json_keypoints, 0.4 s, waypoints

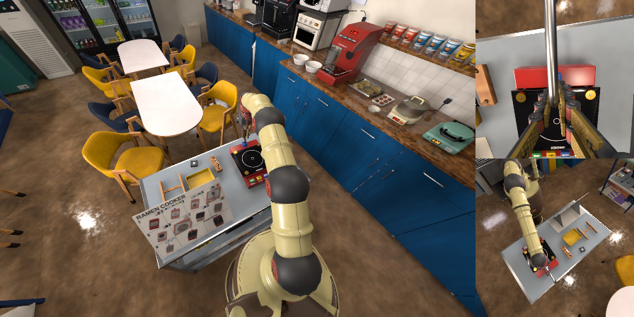R 810 -152 183, 0 0 -100, 8 -100 0, 10. Base. Head -19 53. Camera 50 165 1013, 57 -20 -80, -33 -95 0
{"arm": {"points": [809.1, -152.6, 303.3, 808.4, -137.1, 183.4, 810.7, -167.4, 183.3]}, "base": [0.0, 0.0, 0.000], "head": [-0.332, 0.923]}

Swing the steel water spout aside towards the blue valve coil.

{"arm": {"points": [809.7, -152.4, 307.3, 808.8, -142.3, 187.3, 810.3, -162.2, 187.3]}, "base": [0.3, 0.4, 0.000]}
